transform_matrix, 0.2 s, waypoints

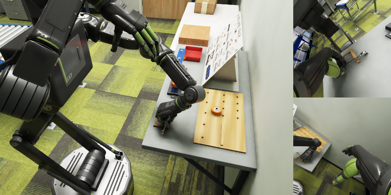R 405 -136 1282, 0 0 -100, 100 0 0, 96, tips 15 -12 123, 21 106 124, 4 106 125, -13 107 122, -28 104 102. L 467 50 824, -2 0 -100, 100 -3 -2, 10, tips 14 -34 124, 24 -60 125, 6 -60 125, -10 -41 66, -22 -39 59. Base. Camera 590 -652 1599, -22 71 -67, 96 26 -3
right matrix: 0.001 1.000 -0.003 0.405 1.000 -0.001 0.002 -0.136 0.002 -0.003 -1.000 1.282; gripper: 0.096; thumb: 0.015 -0.012 0.123; index: 0.021 0.106 0.124; middle: 0.004 0.106 0.125; ring: -0.013 0.107 0.122; little: -0.028 0.104 0.102
left matrix: 0.032 0.999 -0.018 0.467 0.999 -0.032 -0.005 0.050 -0.006 -0.018 -1.000 0.824; gripper: 0.010; thumb: 0.014 -0.034 0.124; index: 0.024 -0.060 0.125; middle: 0.006 -0.060 0.125; ring: -0.010 -0.041 0.066; little: -0.022 -0.039 0.059
base: 0.000 0.000 0.000

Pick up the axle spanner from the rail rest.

right matrix: 0.001 1.000 -0.001 0.405 1.000 -0.001 0.001 -0.137 0.001 -0.001 -1.000 1.282
left matrix: 0.033 0.999 -0.021 0.468 0.999 -0.033 -0.007 0.049 -0.008 -0.021 -1.000 0.824; index: 0.024 -0.058 0.125; middle: 0.006 -0.059 0.125; ring: -0.010 -0.040 0.066; little: -0.021 -0.038 0.059
